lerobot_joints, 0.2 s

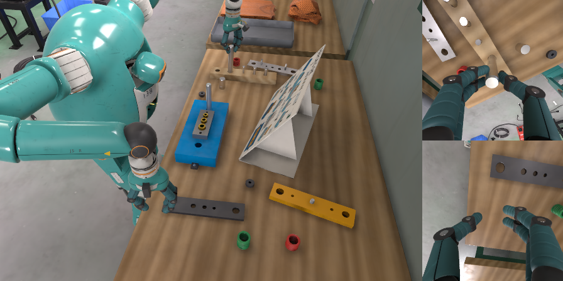R joints 120 112 -121 121 99 -76 11, 313 -445 134, 0 0 -100, 96 27 0, 35, tips 0 -27 146, 12 25 147, -12 25 146. L joints 102 95 -97 118 -77 76 -85, 372 363 145, -1 0 -100, -57 -82 0, 14, tips 0 17 145, 12 -13 146, -12 -15 147. Torso joints 485. Base. Camera 544 -818 784, -16 69 -71, 98 21 -1
{"right_j1.pos": 119.5, "right_j2.pos": 112.1, "right_j3.pos": -120.8, "right_j4.pos": 121.1, "right_j5.pos": 99.2, "right_j6.pos": -75.8, "right_j7.pos": 10.9, "right_grip.pos": 28, "right_thumb_x.pos": 0.0, "right_thumb_y.pos": -26.9, "right_thumb_z.pos": 145.9, "right_index_x.pos": 11.5, "right_index_y.pos": 25.5, "right_index_z.pos": 146.7, "right_middle_x.pos": -11.5, "right_middle_y.pos": 25.1, "right_middle_z.pos": 146.4, "left_j1.pos": 102.1, "left_j2.pos": 95.4, "left_j3.pos": -97.4, "left_j4.pos": 118.0, "left_j5.pos": -77.2, "left_j6.pos": 76.5, "left_j7.pos": -84.9, "left_grip.pos": 11, "left_thumb_x.pos": 0.0, "left_thumb_y.pos": 16.7, "left_thumb_z.pos": 145.1, "left_index_x.pos": 11.5, "left_index_y.pos": -13.3, "left_index_z.pos": 146.4, "left_middle_x.pos": -11.5, "left_middle_y.pos": -14.5, "left_middle_z.pos": 146.9, "t1.pos": 484.9, "forward.pos": 0.0, "left.pos": 0.0, "turn_left.pos": 0.0}

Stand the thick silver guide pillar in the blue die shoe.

{"right_j1.pos": 119.1, "right_j2.pos": 111.7, "right_j3.pos": -121.2, "right_j4.pos": 120.8, "right_j5.pos": 99.2, "right_j6.pos": -75.4, "right_j7.pos": 10.8, "right_grip.pos": 28, "right_thumb_x.pos": 0.0, "right_thumb_y.pos": -26.9, "right_thumb_z.pos": 145.9, "right_index_x.pos": 11.5, "right_index_y.pos": 25.6, "right_index_z.pos": 146.6, "right_middle_x.pos": -11.5, "right_middle_y.pos": 25.3, "right_middle_z.pos": 146.4, "left_j1.pos": 104.6, "left_j2.pos": 95.3, "left_j3.pos": -99.3, "left_j4.pos": 117.6, "left_j5.pos": -76.1, "left_j6.pos": 77.2, "left_j7.pos": -85.4, "left_grip.pos": 0, "left_thumb_x.pos": 0.0, "left_thumb_y.pos": 6.3, "left_thumb_z.pos": 140.7, "left_index_x.pos": 11.5, "left_index_y.pos": -5.3, "left_index_z.pos": 143.4, "left_middle_x.pos": -11.5, "left_middle_y.pos": -5.7, "left_middle_z.pos": 143.4, "t1.pos": 486.4, "forward.pos": 0.0, "left.pos": 0.1, "turn_left.pos": 0.0}
